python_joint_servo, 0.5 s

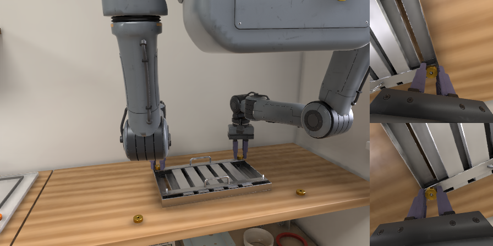R joints 9 -2 -13 82 -3 -92 30, 473 -139 53, 0 0 -100, 23 97 0, 26. L joints 5 -1 -8 88 2 -93 -19, 456 191 51, -1 0 -100, 42 91 0, 25. Torso joints 728. Base. Camera -473 260 458, 95 -18 -26, -19 -98 -3
right.servo_j([0.159, -0.037, -0.231, 1.440, -0.050, -1.604, 0.519])
right.gripper.move(0.026)
left.servo_j([0.087, -0.009, -0.139, 1.527, 0.028, -1.625, -0.326])
left.gripper.move(0.025)
torso.move(0.728)
base.move(0.000, 0.000, 0.000)

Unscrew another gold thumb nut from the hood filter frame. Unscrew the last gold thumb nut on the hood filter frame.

right.servo_j([0.194, -0.038, -0.130, 1.396, -0.600, -1.596, -0.211])
right.gripper.move(0.015)
left.servo_j([0.123, -0.005, -0.254, 1.487, 0.578, -1.616, 0.424])
left.gripper.move(0.015)
